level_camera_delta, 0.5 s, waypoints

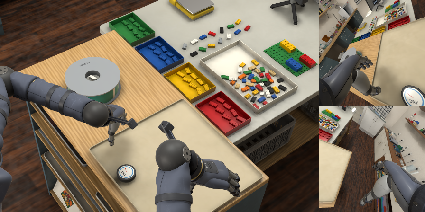R 145 1052 683, 0 100 0, 95 0 30, 96, tips 15 -12 123, 21 106 124, 4 106 125, -13 107 122, -28 104 102. L -104 1262 1032, 0 100 1, -30 1 -96, 73, tips 15 -3 124, 21 -91 126, 4 -91 125, -12 -92 122, -28 -93 108. Camera 2218, 2 74 67, 100 -3 0

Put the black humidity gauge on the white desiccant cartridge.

R500500500 L533543401501487500506t500503500i500497500m500497500r500497500l501499499
